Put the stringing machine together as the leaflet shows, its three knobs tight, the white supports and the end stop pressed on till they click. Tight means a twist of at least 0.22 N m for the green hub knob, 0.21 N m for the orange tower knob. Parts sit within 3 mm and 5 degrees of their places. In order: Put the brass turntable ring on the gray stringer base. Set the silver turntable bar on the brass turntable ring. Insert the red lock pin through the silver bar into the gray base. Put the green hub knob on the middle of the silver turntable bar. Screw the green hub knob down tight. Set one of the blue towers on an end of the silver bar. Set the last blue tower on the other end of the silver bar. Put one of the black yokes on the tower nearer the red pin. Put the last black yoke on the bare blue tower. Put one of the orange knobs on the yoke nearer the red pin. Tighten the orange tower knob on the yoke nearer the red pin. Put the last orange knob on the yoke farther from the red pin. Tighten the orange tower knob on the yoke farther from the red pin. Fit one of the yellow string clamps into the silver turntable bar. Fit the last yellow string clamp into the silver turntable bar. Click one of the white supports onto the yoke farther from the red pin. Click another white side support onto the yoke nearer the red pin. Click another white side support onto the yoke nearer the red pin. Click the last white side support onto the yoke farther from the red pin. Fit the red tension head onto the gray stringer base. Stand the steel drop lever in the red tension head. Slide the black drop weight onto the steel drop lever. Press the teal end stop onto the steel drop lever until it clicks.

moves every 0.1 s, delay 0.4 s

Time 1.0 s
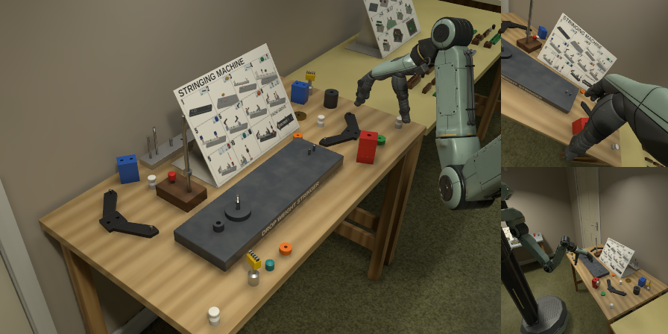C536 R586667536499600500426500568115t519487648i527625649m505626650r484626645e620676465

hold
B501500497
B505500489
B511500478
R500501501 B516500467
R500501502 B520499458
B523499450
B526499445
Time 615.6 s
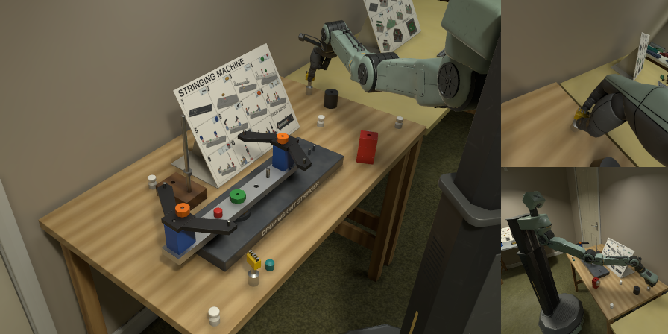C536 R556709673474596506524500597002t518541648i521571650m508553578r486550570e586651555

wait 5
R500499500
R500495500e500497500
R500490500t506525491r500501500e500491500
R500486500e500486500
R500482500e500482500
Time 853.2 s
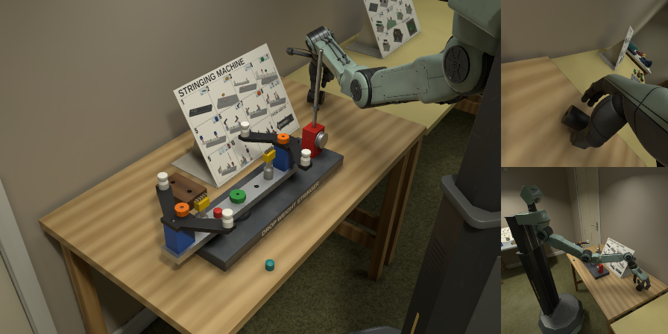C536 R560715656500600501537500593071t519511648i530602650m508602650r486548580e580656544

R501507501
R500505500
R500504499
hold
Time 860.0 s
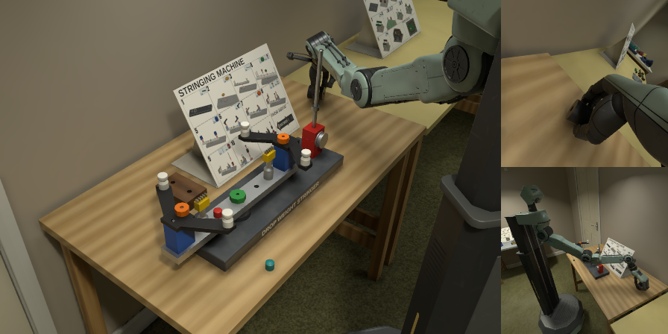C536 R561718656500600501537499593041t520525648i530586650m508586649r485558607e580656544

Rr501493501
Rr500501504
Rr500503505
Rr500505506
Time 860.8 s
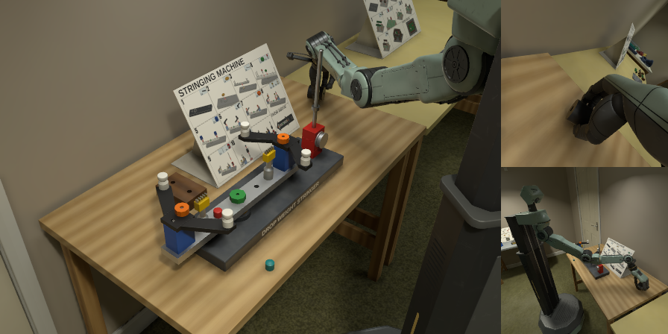C536 R561718656500600501537499593041t520525648i530586650m508586649r485561618e580656544

hold
Rr500499503
Rr500502504
Rr500502504
Rr500503504
Rr500503504
Rr500503504
Rr500503504
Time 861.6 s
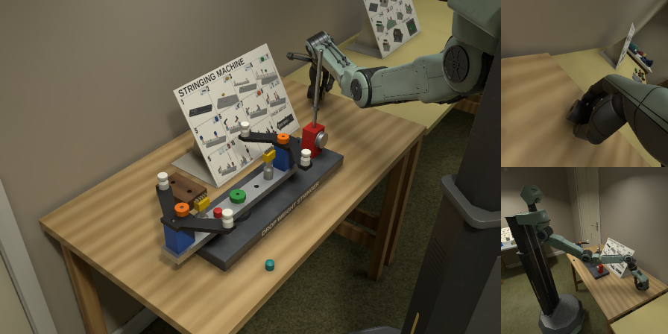C536 R561718656500600501537499593041t520525648i530586650m508586649r485564628e580656544

hold
hold
Rr500503503
hold
Rr499503503
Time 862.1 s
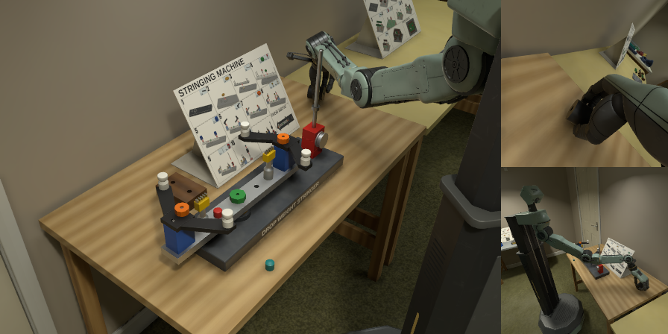C536 R561718656500600501537499593041t520525648i530586650m508586649r485569635e580656544

Rr499503503
Rr500503503
Rr500503503
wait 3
R501496499500499501500
R501495498500499503500
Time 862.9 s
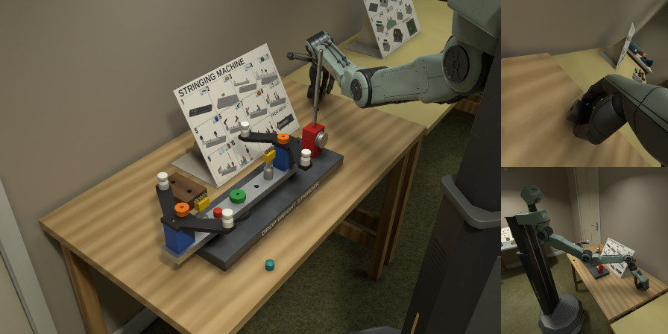C536 R561718656500600501537499593041t520525648i530586650m508586649r484576642e580656544

R502494496501499504500
R503493495501499506500
R505492493501499508500
R505490492501498509500
R505490490502498510500
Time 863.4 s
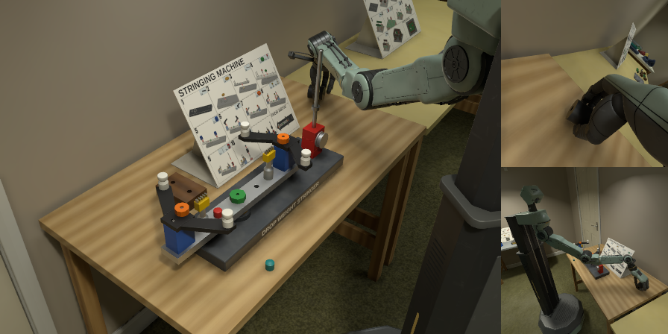C536 R561717656497600501536500593041t520525648i530586650m508586649r484576643e581657543

R505490490502498511500
R505491490501497511500
R505491490501497511500
R506492490502498511500
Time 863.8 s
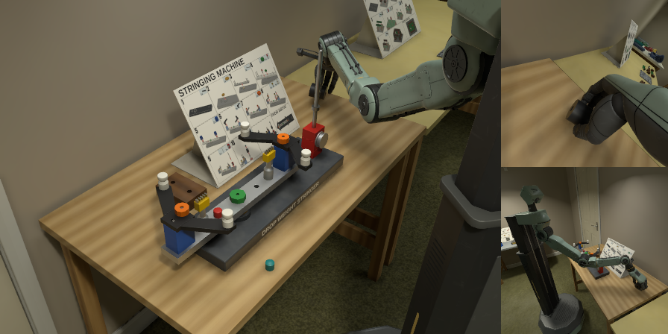C536 R562715653485599502534503594041t520525648i530586650m508586649r484576643e586665539

R506493491502498511500
R505494491501498511500
R505494491501498511500
R505494490502498511500
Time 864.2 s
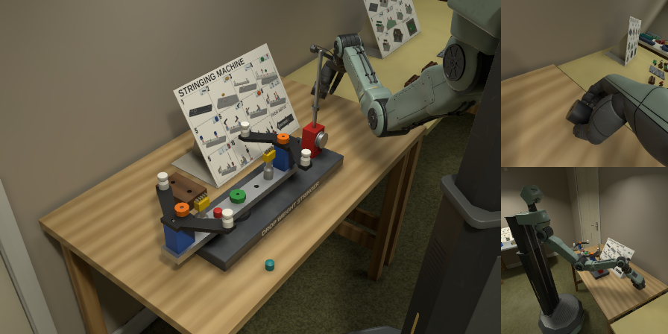C536 R564712648469595504530505595041t520525648i530586650m508586649r484576643e592672533

R506495490502498511500
R506494491501497511500
R506494492501497511500
R505495491502498511500
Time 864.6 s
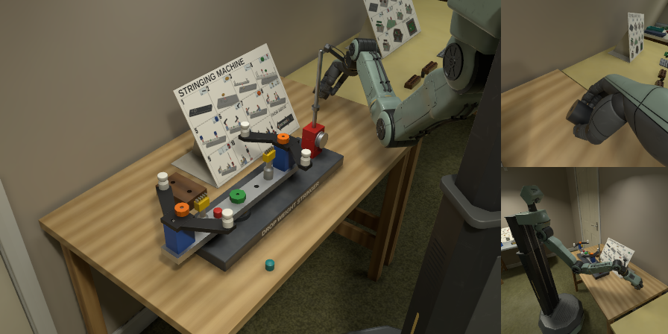C536 R565710645454589505526508596041t519525648i530586650m508586649r484576643e598677529

R505496490502498511500
R505495490502498511500
R505495490501498511500
R506495491501498511500
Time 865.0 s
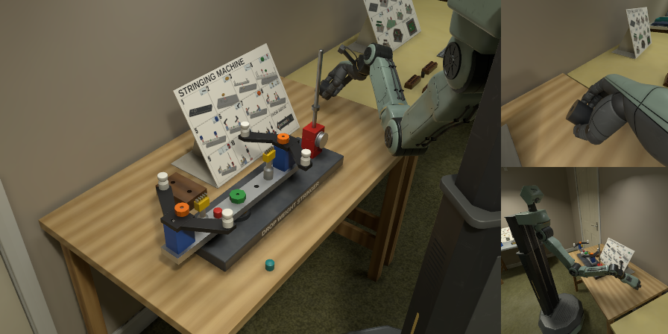C536 R567708640438579505520509598041t519525648i530586650m508586649r484576643e604683523

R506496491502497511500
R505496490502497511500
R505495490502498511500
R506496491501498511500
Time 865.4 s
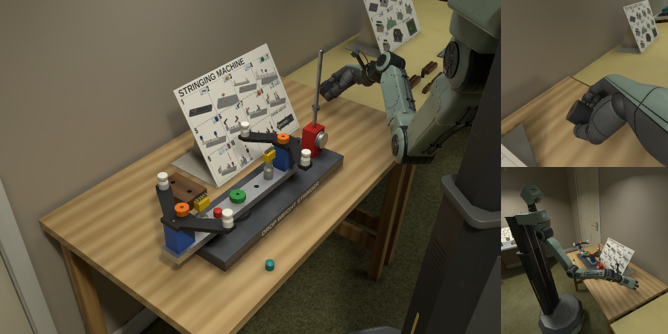C536 R568707637428569505516510598041t518526648i530586650m508586649r484576643e607685519

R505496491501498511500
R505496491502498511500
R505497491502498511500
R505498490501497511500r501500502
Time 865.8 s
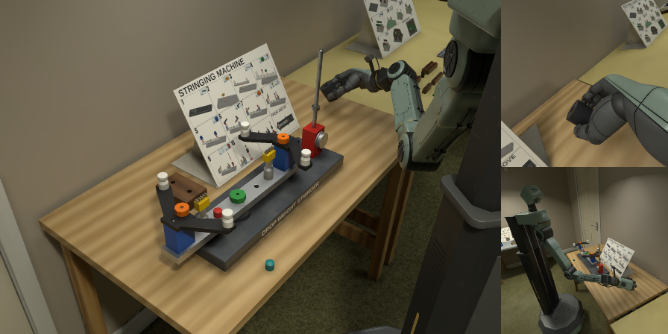C536 R570705632416554504510509599041t518526648i530585650m508586649r484576643e611688515

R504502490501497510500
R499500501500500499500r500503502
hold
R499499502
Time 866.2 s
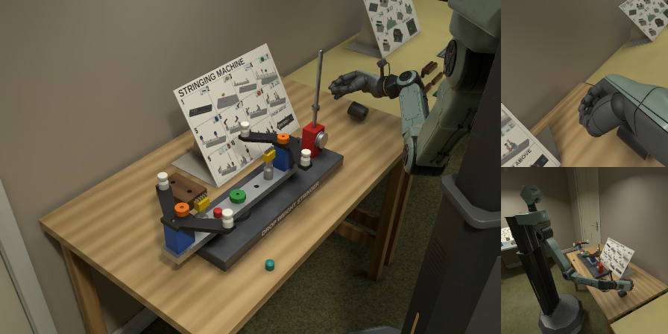C536 R572703629409541502506508600000t522557639i529570646m507569644r484577643e613689513

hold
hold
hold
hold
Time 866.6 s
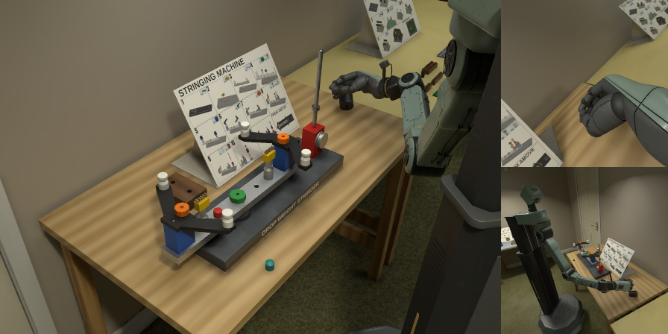C536 R572703629408540502506508600000t522558639i529570647m507569643r484580645e613689512

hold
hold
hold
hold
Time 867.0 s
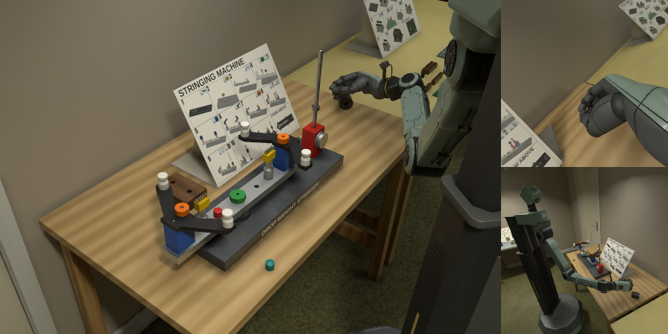C536 R572703629408540502506508600000t522558639i529570647m507569643r484580645e613689512

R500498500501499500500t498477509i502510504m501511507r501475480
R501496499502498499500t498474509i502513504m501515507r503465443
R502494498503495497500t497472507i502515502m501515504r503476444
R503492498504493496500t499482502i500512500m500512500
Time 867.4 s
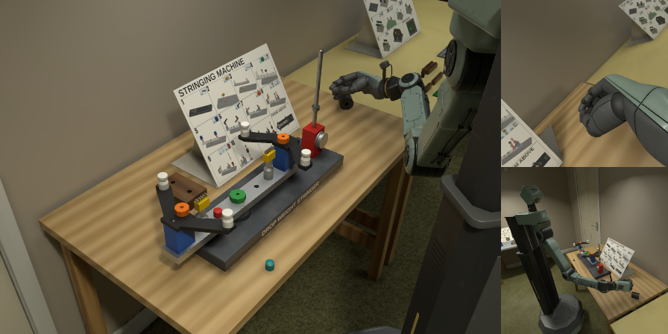C536 R572703629408540502506508600000t522558639i529570647m507569643r484580645e613689512

R504490498506490494500t499486501i500511500m500511500r500500490
R505490497507488493500t500488500i500511500m500511500r500501494
R505491498508487493500t500488500i500511500m500511500
R505495498508487492500t500489500i500511500m500511500
